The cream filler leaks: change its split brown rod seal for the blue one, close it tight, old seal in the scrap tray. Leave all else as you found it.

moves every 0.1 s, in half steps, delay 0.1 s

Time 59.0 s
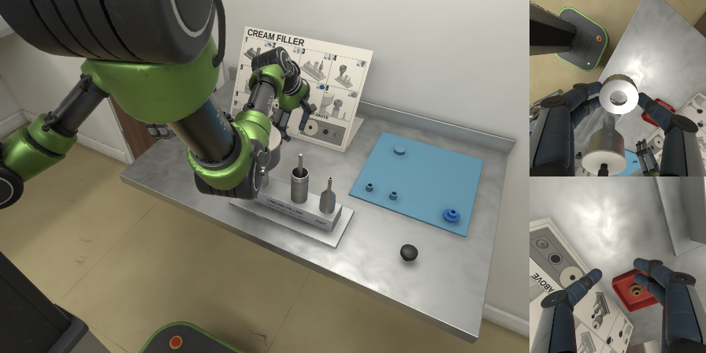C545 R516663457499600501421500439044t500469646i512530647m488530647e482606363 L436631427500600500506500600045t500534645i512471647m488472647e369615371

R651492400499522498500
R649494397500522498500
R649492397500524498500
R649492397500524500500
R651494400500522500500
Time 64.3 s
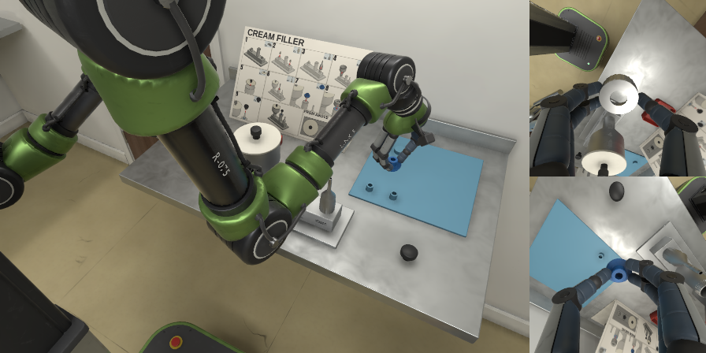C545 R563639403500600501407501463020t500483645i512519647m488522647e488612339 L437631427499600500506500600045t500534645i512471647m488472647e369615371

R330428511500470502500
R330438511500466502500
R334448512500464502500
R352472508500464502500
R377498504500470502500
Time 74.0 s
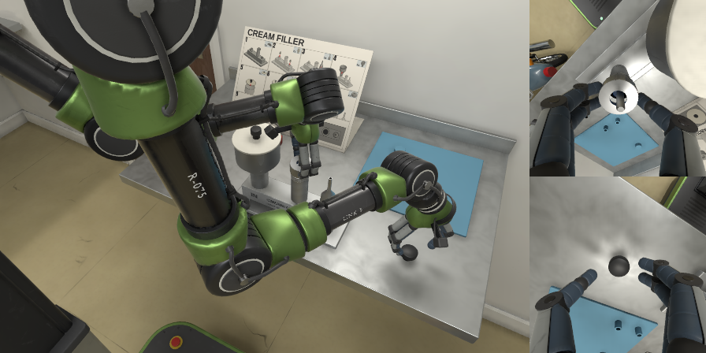C545 R576674369499600500400499494058t500462646i512537646m488537646e482614328 L516645405500600500474500597044t500533645i512471646m488473646e434594380

L498512501
L498512500
L496514499
L496514499
L496514499
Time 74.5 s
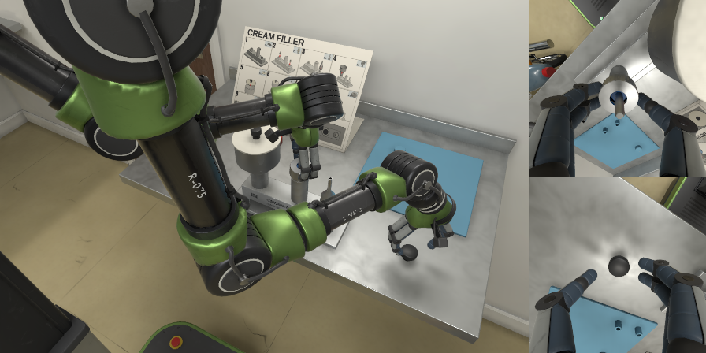C545 R576674369499600500400499494058t500462646i512537646m488537646e482614328 L516648406500600500474500597044t500533645i512471646m488473646e434594380

L496514499
L498498500
hold
hold
hold
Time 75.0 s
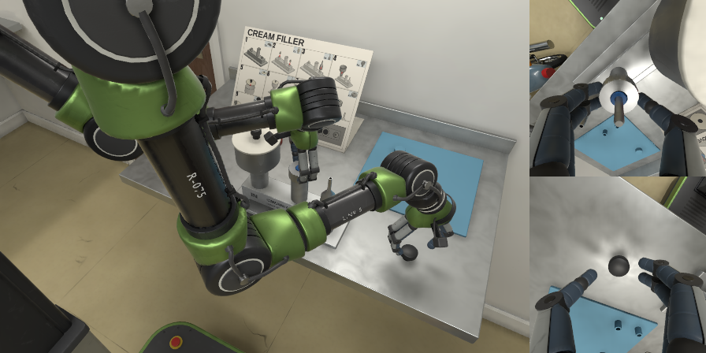C545 R576674369499600500400499494058t500462646i512537646m488537646e482614328 L516650406499600499474500597044t500533645i512472646m488473646e434594381

hold
hold
R498512500 L499498498
R498524501 L499504498502508500500
R497536503 L497504495500550500500
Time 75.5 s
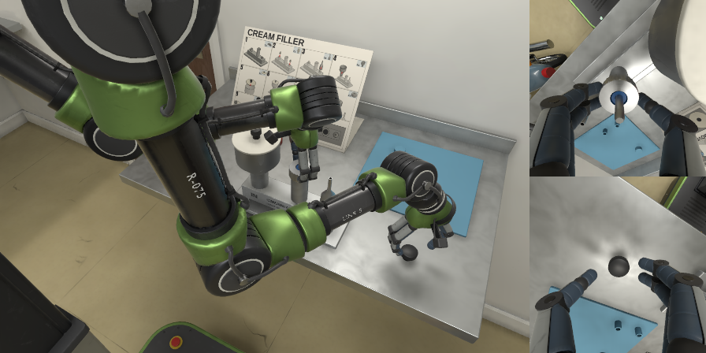C545 R576675369499600500400499494058t500462646i512537646m488537646e482614328 L516649406500600500474500597044t500533645i512472646m488473646e434594380

R493538502 L497504497500598500500
R496534501 L497500497500640498500
R497528497t500504500i500496500m500496500 L497496497500660498500
R499518498t500512500i500488500m500488500 L499496498501668496500
Rt500512500m500488500 L500496498501662496500t500479494i500516496m500516495
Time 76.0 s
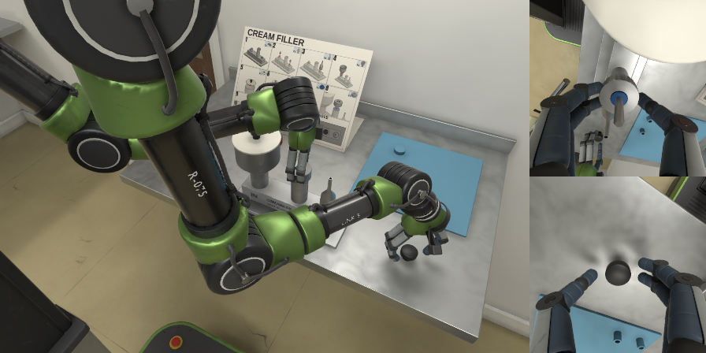C545 R576682370499600500400499494054t500464646i512535646m488535647e482614329 L515650405498600499542502591044t500533645i512472646m488474646e424601380

Rt500512500i500488500m500488500 L502496499501622494500t500493499i500505499m500506499
R498500500t500511500i500488500m500489500 L502496499501564494500t500501500i500499500m500499500
Rt500504499i500498500m500497500 L502498499501482496500t500502500i500499500m500498500
Rt500512495i500494498m500490497 L500498498500414498500t500504500i500498500m500498500
Rt500521490i500488495m500482493 L499500498500364500500m500498500
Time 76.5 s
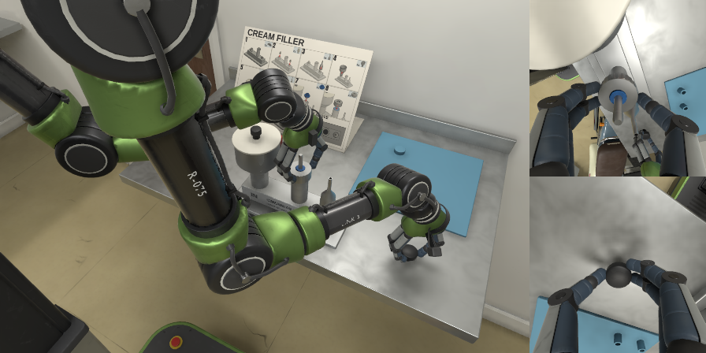C545 R576682369499600500400499494029t500476646i512521646m488524647e483614329 L515650405499600500582501557049t500535645i512468646m488470646e416605382

Rt500524488i500484493m500478491 L500498498502340499500i500499500
Rt500524490i500483494m500475491 L500498502504330499500t500501500
Rt500517494i500488496m500478493 L500496502504336499500i500504500m500503500
Rt500515495i500490497m500480493 L497494503504378501500t500496500i500503500m500502500
L497494503504436501500t500487499i500508499m500508499
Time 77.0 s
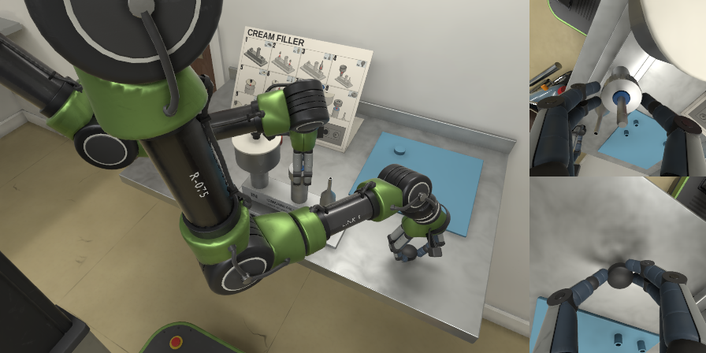C545 R576683369499600500400499494025t500479644i512519645m488525647e483614329 L516650405500600499496501600052t500539645i512469646m488470646e428599380

L496494501502518500500t500477495i500514496m500514496
L496496499502586500500t500472492i500518495m500518495
L495496497500636500500t500475492i500519494
L495496497500660500500t500473492i500522494m500519495
L494496499502670499500
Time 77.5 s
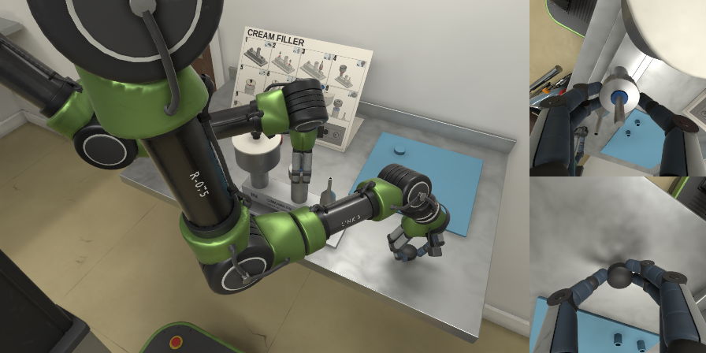C545 R576683370499600500400499494026t500479644i512519645m488525647e483614329 L516650405499600499520501598044t500534645i512471646m488474646e428599380

L496494499503664497500t500479495i500516496m500514496
L498494501503624495500t500493499i500505499m500505499
L500496502501566494500t500501500i500499500m500499500
L500496502501484496500t500502500i500498500m500498500
L500498502500414498500t500503500i500498500m500497500
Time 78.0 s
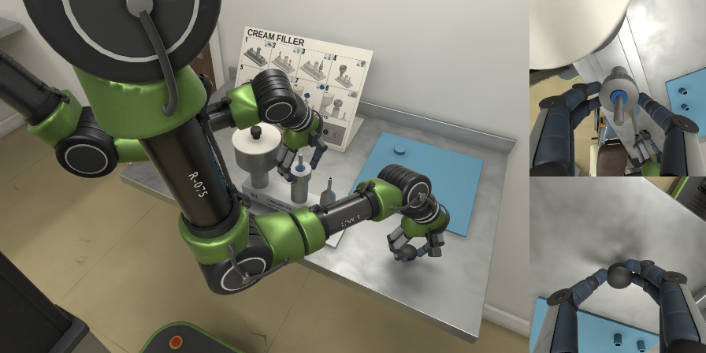C545 R576683369499600500400499494026t500479644i512519645m488525647e483614329 L515650405499600500586501552047t500535645i512469647m488472646e416605382

L500498502500366498500t500503500
L500498500502342499500
L500498502504332499500
L500496500504338499500t500496501i500504500m500502500
L498496501504378501500t500499500i500501500m500501500
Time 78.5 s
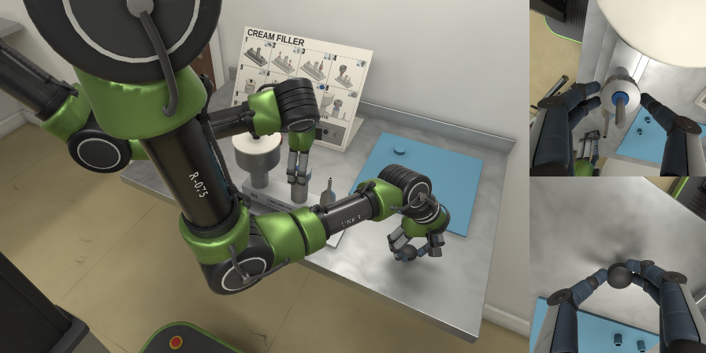C545 R576683369499600500400499494026t500479644i512519645m488525647e483614329 L515650405500600499516501599052t500538645i512468647m488470646e425601380

L498496501504436501500t500493499i500506499m500505499
L496498499502518500500t500483496i500511497m500512497
L496498499500588500500t500475493i500518495m500518495
L497498497500636500500t500474493i500519495m500518495
L496496499500658500500t500473492i500521494m500520494
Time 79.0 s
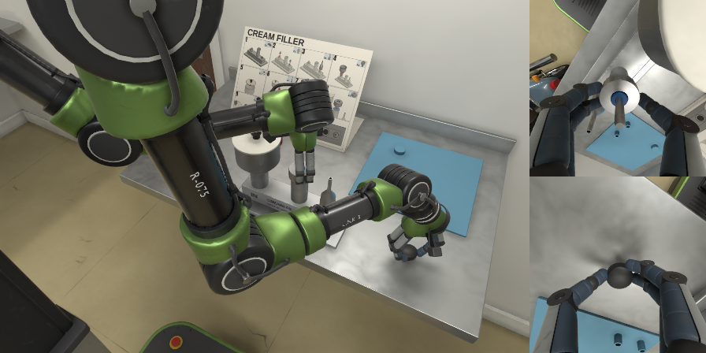C545 R576683370499600500400499494026t500479644i512519645m488525647e483614329 L516650405500600499501501600044t500534644i512472646m488474646e430597380

L496496499502668499500
L498494500503662497500t500480495i500516496m500515496
L498494500503622495500t500493499i500505499m500505499
Rt500515495m500479493 L500494500501566494500t500501500i500499500m500499500
L500494500501484496500t500502500i500498500m500498500
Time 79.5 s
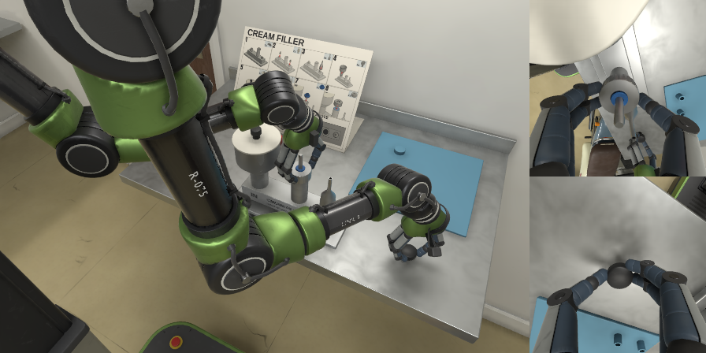C545 R576683370499600500400499494026t500479644i512519645m488525647e483614329 L515650405499600500583501555045t500534644i512471646m488473646e417605381

L500496500500414498500t500503500i500498500m500498500
L500496500500364500500t500503500
L500498498500340500500m500499500
L500496500502332499500
L500496500504338499500t500496501i500504500m500502500
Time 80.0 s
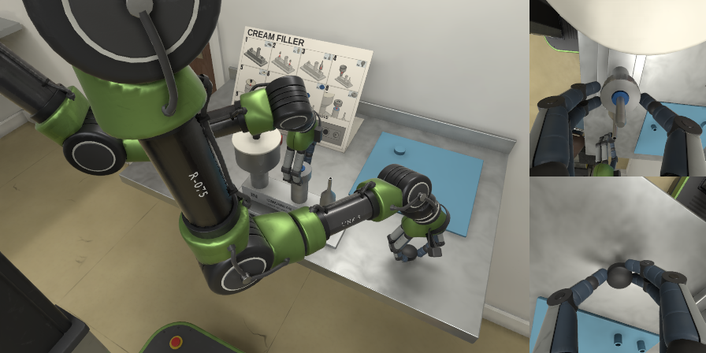C545 R576683369499600500400499494026t500479644i512518645m488524647e483614329 L515650405499600498538502593052t500538644i512468646m488470646e422603380

L500496502506378501500t500496501i500502500m500502500
L498496501504436501500t500488499i500508499m500508499
L496498499502518500500t500479495i500514496m500514496
L497498497500588500500t500473491i500519494m500518494
Rt500518494i500489497m500478492 L495498497500636500500t500474492m500517495
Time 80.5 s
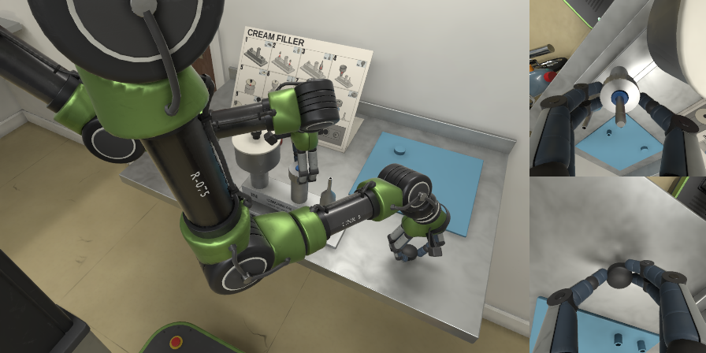C545 R576683370499600500400499494026t500479644i512518645m488524647e483614329 L516650405500600500485500599045t500535645i512472646m488474646e433596380

Rt500517495i500490497 L495496497500660500500t500473492i500521494m500519495
Rt500515495i500492497m500480492 L494496499502670499500
Rt500516495 L496496501503664497500t500479495i500516496m500514496
Ri500492498m500480493 L497496503503624495500t500493499i500505499m500505499
L499496504501566494500t500501500i500499500m500499500
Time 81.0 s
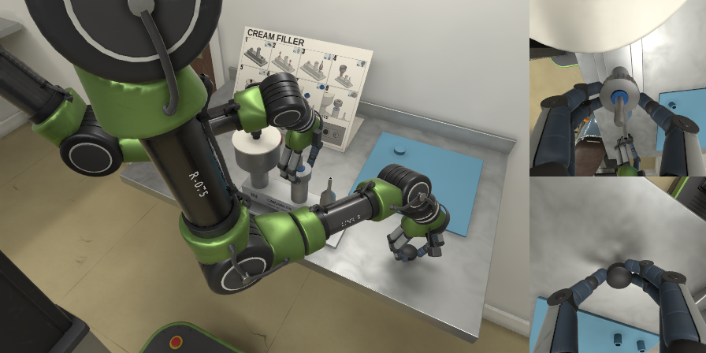C545 R576683370499600500400499494026t500478645i512518645m488524646e483614329 L515650405498600499575502566044t500534645i512472646m488475646e419604381

L500496502501484496500t500502500i500498500m500498500
L500498502500414498500t500503500i500498500m500498500
L500498500500366498500t500503500
L502498499502342499500
L502498500504334499500
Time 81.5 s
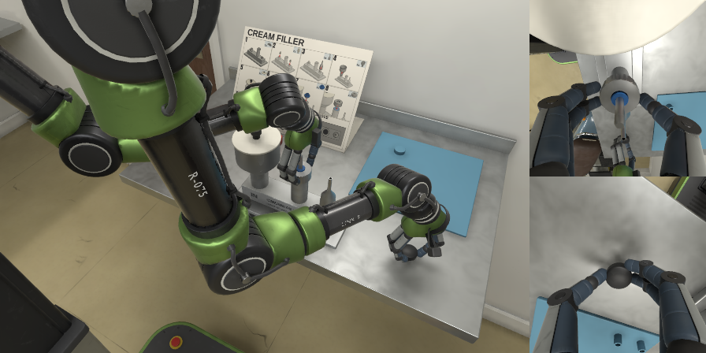C545 R576683369499600500400499494026t500478645i512518645m488524646e483614329 L515650405499600499556502583051t500538645i512469646m488471646e419604381

L501496502504338499500t500496501i500504500m500501500
L499496504504378499500t500492501
L498494501504436501500t500497500i500502500m500502500
L496496499502518500500t500489497i500507498m500508498
L497498497502588500500t500480494i500516496m500516496
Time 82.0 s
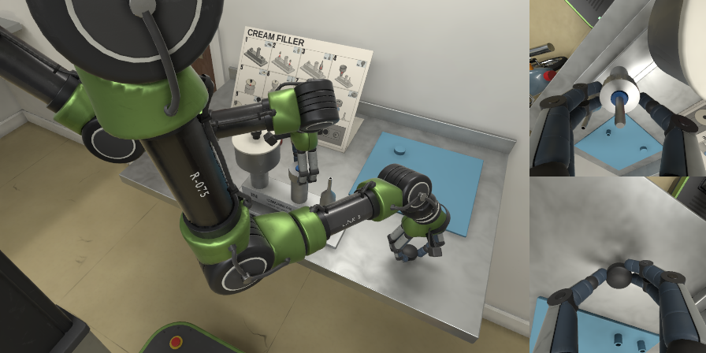C545 R576683370499600500400499494026t500478645i512518645m488524646e483614329 L516650406500600500479500598048t500536646i512470647m488472646e433596380

L497498497500636500500t500474492i500520494m500519494
L497496497500658500500t500476493
L496494499500668498500t500473492i500522494m500520494
L496494499503664497500t500480495i500517496m500515496
L498494501503622495500t500493499i500506499m500505499
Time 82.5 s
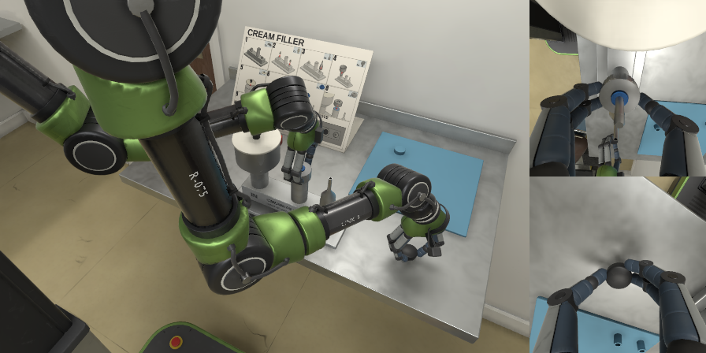C545 R576683370499600500400499494026t500478645i512517645m488524646e483614329 L516651405498600499560502580044t500534645i512472646m488475646e422603380

L500494502503566495500t500501500i500499500m500499500
L500494502501484496500t500502500i500498500m500498500
L500496500500414498500t500504500i500498500m500498500
L500498500500366498500m500498500
L500498500502342499500
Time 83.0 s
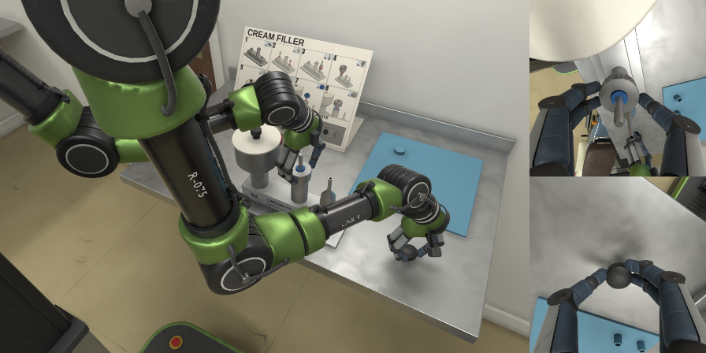C545 R576683369499600500400499494026t500478645i512517645m488524646e483614329 L515650405499600499572501569050t500537645i512469647m488471646e417605381

L500498502502332499500i500497500m500497500
L500496502504336499500t500499500m500495500
L497496503504378501500m500496500
L496496501504426501500
L496496501
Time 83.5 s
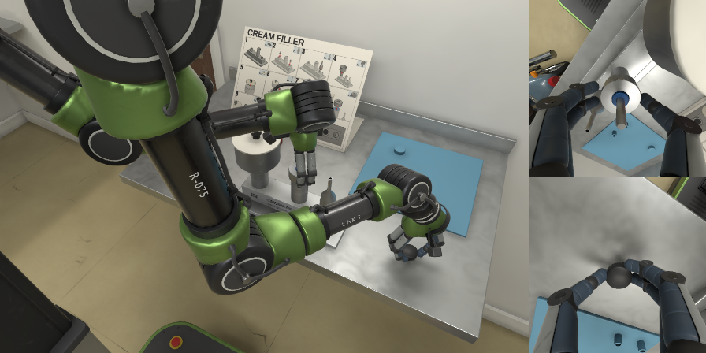C545 R576683370499600500400499494026t500478645i512517645m488524646e483614329 L516650405500600499482501598055t500538645i512466647m488467646e431597380

hold
hold
hold
R496480499 Lt500496501i500504500m500504501
R496460499 L496498499500510500500t500495501i500505500
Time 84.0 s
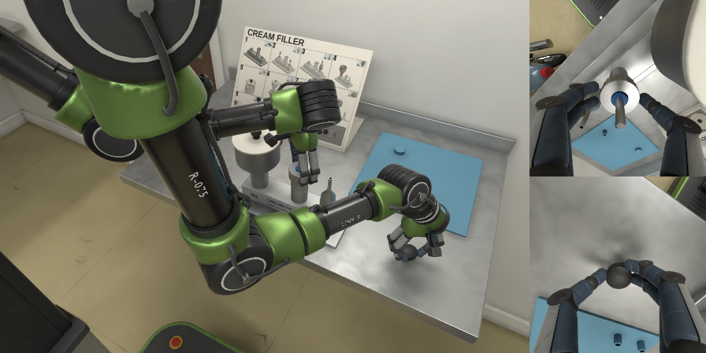C545 R576683370499600500400499494026t500478645i512517645m488524646e483614329 L516650405500600500474500596055t500538645i512466647m488466646e434595380

R496434499500502500500 L497498497500550500500t500500501i500505500m500505500
R497416497500504500500 L497500497500600500500t500498500i500501500m500502500
R491402487500508500500 L497500495500640500500t500489497i500507498m500507498
R482398475500512500500 L496498499500660498500t500478494i500515496m500514496
R474414463500516500500 L496496499500668498500t500472491i500519494m500519494
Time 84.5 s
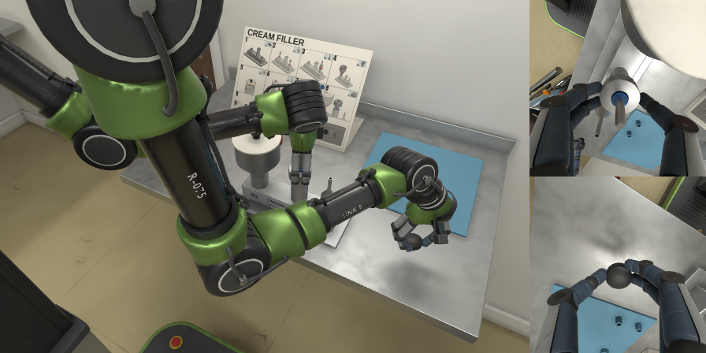C545 R575670369500600500400500497026t500478645i512517645m488524646e482614328 L516651405499600499522501598046t500535645i512471646m488473646e428599380

R470434455500516500500t500519493i500491497m500478492 L496494499501662496500t500479495i500514497m500512497
R476460463t500522492i500489496m500477491 L499494498501620494500t500494499i500505499m500504499
Rt500520492i500490496 L500494498501564494500t500502500i500499500m500499500
Rt500516495i500493498m500480493 L500494498501482496500t500504500i500498500m500497500
L500494500500414498500t500504500i500497500m500497500
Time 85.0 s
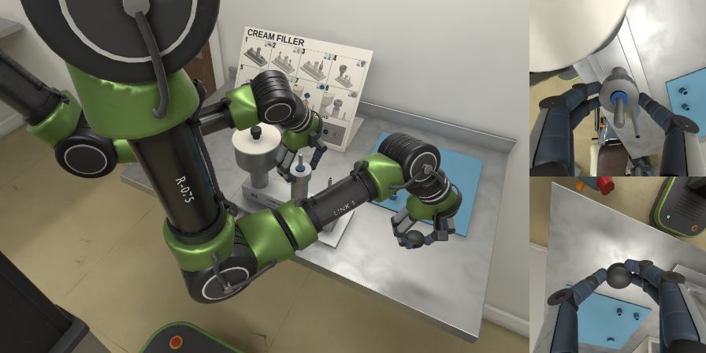C545 R572660363500600500400500504025t500478645i512517645m488524646e477615326 L515650405499600500586500551048t500535645i512469646m488472646e416606382

L500496500500364500500
L500498500502340500500t500500501i500497500m500497500
L501498502502332499500t500498500i500497500m500495500
L500496502504336499500t500496500i500504500m500503500
L497496503504378499500t500499500
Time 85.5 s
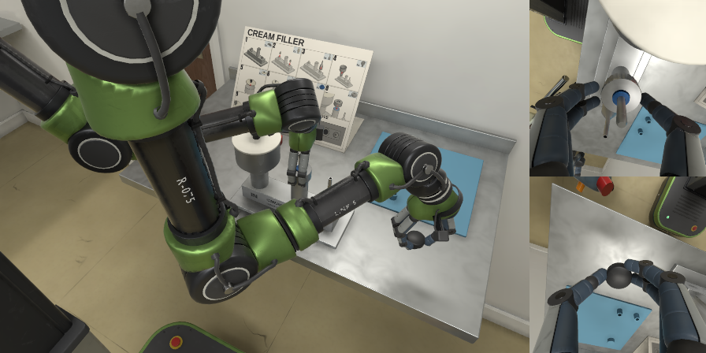C545 R572660363499600500400499505026t500478645i512517646m488523646e477615326 L516650405500600498517502599054t500538645i512466646m488467646e425601380

L495496503504436501500t500501500
L496498501502518500500t500497500i500501500m500500501
L496498501502586500500t500488498i500507499m500506499
L496498499500636500500t500477495i500515497m500514497
L496498499500658500500t500472491i500520494m500519494
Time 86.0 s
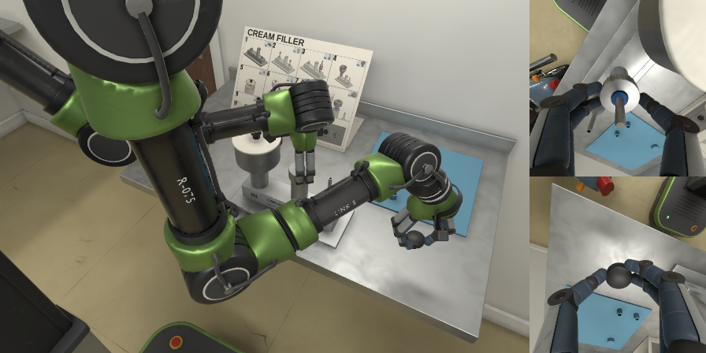C545 R572660363499600500400499505026t500478645i512517646m488523646e477615325 L516650405500600500501500600046t500535645i512471646m488473646e430597380

L496496499500668498500t500473492i500520494
L496496499503662497500t500479495i500517496m500514496
L498496500503622495500t500493499i500506499m500505499
L498496500503566495500t500501500i500499500m500499500
L500498500501484496500t500503500i500498500m500498500
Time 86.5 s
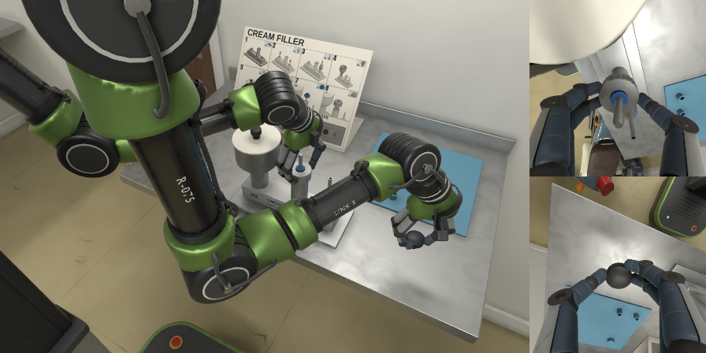C545 R572660363499600500400499505026t500478645i512517646m488523646e477615326 L515650405499600500583501555046t500534645i512470647m488473646e417605381

L500500500500414498500t500504500i500498500m500497500
L500500500500364500500i500498500
R498498500 L500498500500340498500
L500496502502332499500t500499500i500497500m500495500
L500496502504338499500t500496501i500504500m500503500
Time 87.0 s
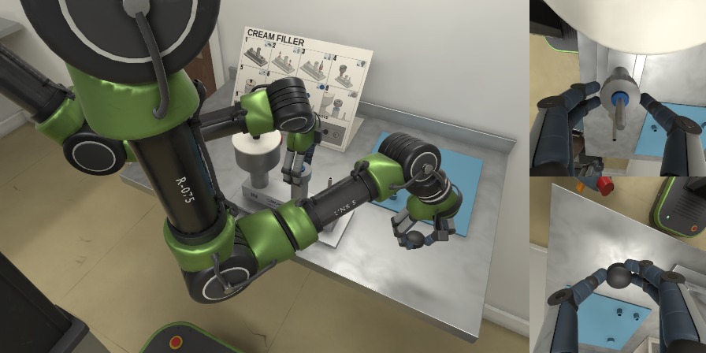C545 R572660363499600500400499505026t500478645i512517646m488523646e477615326 L516651405499600498538502593053t500538645i512467647m488469646e422603380

L497494503504378501500t500500501i500501500m500500501
L498494501504436501500t500493499i500506499m500506499
L498496500502518500500t500484496i500511497m500511497
L496498499502586500500t500475493i500518495m500518495
L497496497500636500500t500474492i500518495m500517495
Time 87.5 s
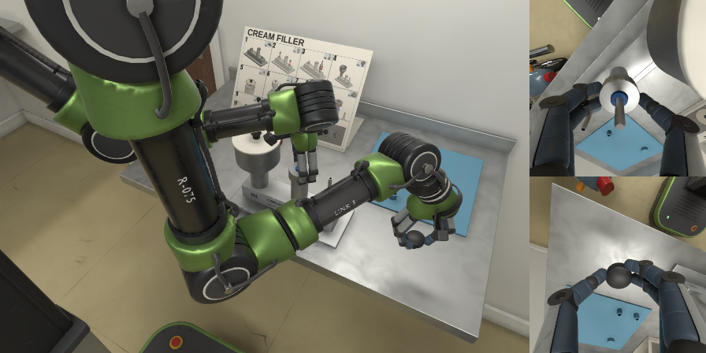C545 R572660363499600500400499504026t500478645i512517646m488523646e477615325 L516651406500600500486500599045t500534645i512471646m488473646e432596380

L497496497500660500500t500473492i500521494m500519495
L496496499502670499500
L498494500503664497500t500480495i500516496m500514496
L498494500503622495500t500493499i500505499m500505499
L500494500501566494500t500501500i500499500m500499500
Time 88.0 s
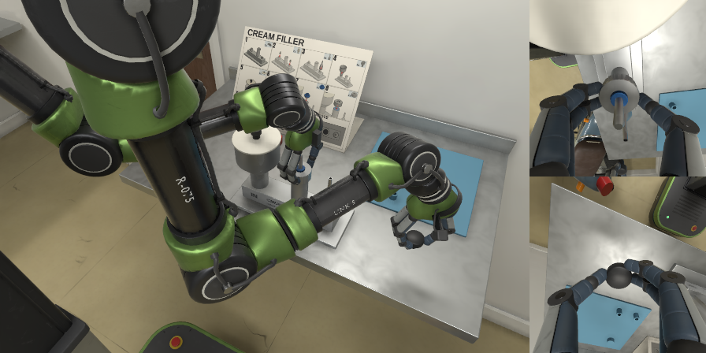C545 R571660363499600500400499505026t500478645i512517646m488523646e477615325 L515651405498600500575502566044t500534644i512471646m488474646e419604381

L500496500501484496500t500502500i500498500m500498500
L500496500500414498500t500503500i500498500m500498500
L500498500500364500500
L502496500502340499500
L501496502504332499500t500501500
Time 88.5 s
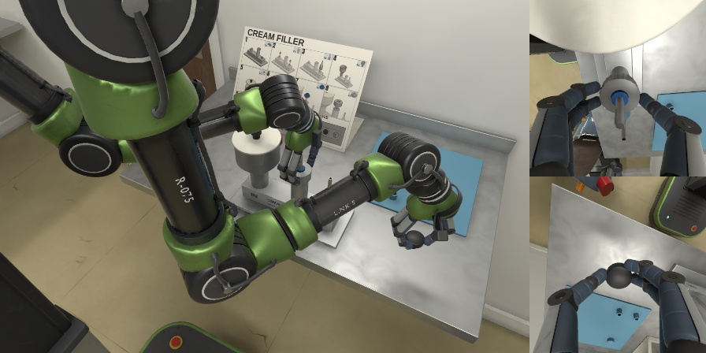C545 R571660363499600500400499505026t500478645i512517646m488523646e477615326 L515651405499600499557502582051t500537644i512468646m488471646e419604381

L501494502504338499500t500496501i500504500m500502500
L499494504504378499500t500497501i500502500m500501500
L497494503504436501500t500489499i500508499m500507499
L496498501502518500500t500480495i500514497m500514497
L495498497500588500500t500473492i500519495m500519495
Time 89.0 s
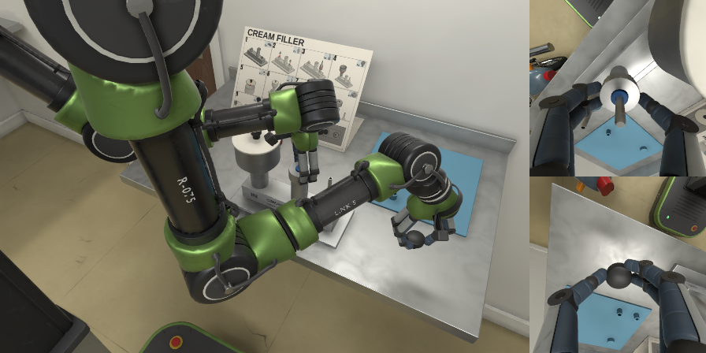C545 R572660363499600500400499505026t500478645i512517646m488523646e477615325 L516650406500600500479500598046t500535645i512470646m488473646e433595380

L495498497500636500500t500475492i500520494m500517495
L495498497502658500500t500473491i500523493m500519494
L494498499502668499500t500473492
L496496501503664497500t500480495i500517496m500515496
L497496503503622495500t500493499i500506499m500505499
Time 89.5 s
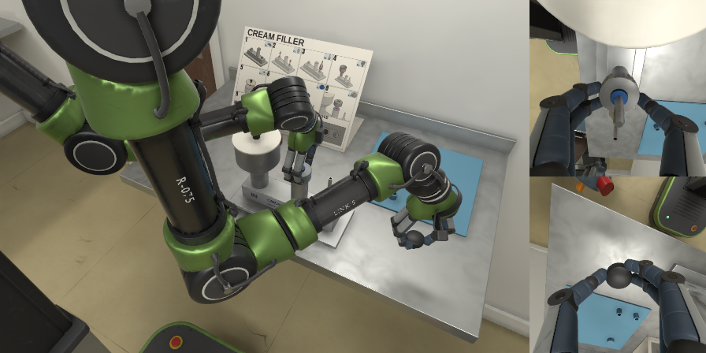C545 R571660363499600500400499505026t500478645i512517646m488523646e477615325 L516651405498600499560502580043t500533644i512471646m488475646e422603380

L499496504501566494500t500501500i500499500m500499500
L499498504501484496500t500503500i500498500m500498500
L498498501500414498500t500504500i500498500m500498500
L498500501500366500500i500498500m500498500
L500498500502342499500t500502500
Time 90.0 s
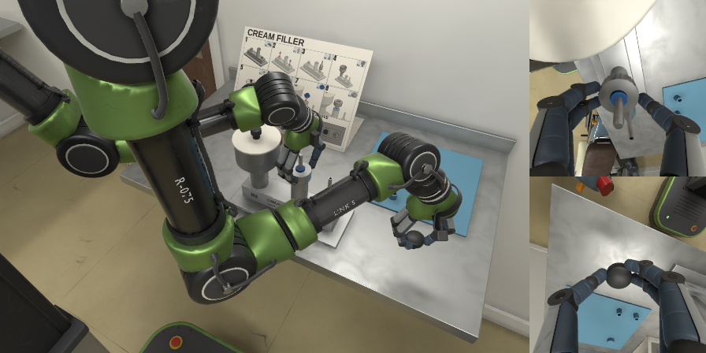C545 R571660363499600500400499505026t500478645i512517646m488523646e477615326 L515651405499600499572501570050t500536645i512468647m488471646e417605381

L502496500504332499500
L500494500504338499500t500496501i500504500m500502500
L500494502504378499500t500500501i500505500
L498494501504436501500i500505500
L496496501502518500500t500497500i500501500
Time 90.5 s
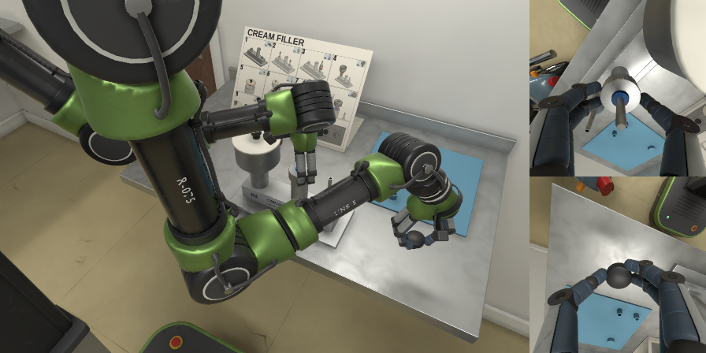C545 R572660363499600500400499505026t500478645i512517646m488523646e477615326 L516651405500600499483501598050t500538646i512470647m488472646e431597380

L494498499502588500500t500487497i500507498m500507498
L494498499500636500500t500477494i500514496m500515496
L494498499500658500500t500473492i500520494m500519495
L494498499502668499500
L494498500503662497500t500479495i500516496m500515496
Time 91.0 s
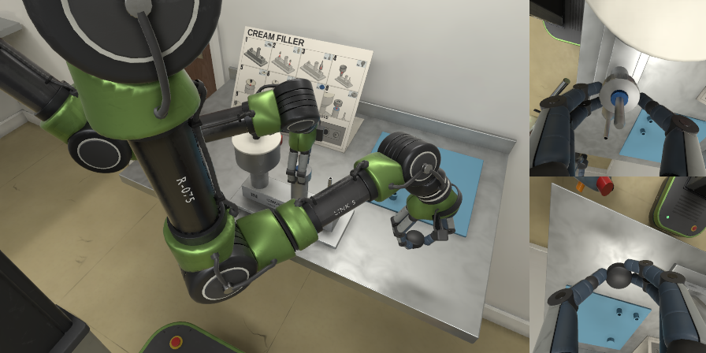C545 R571660363499600500400499504026t500478645i512517646m488523646e477615325 L516651405499600499542502591044t500534645i512472646m488475646e424601380

L496496501503622495500t500493499i500505499m500505499
L498496501501564494500t500501500i500499500m500499500
L500498502501482496500t500502500i500498500m500498500
L500500502500414498500t500504500i500497500m500497500
L500500500500366500500
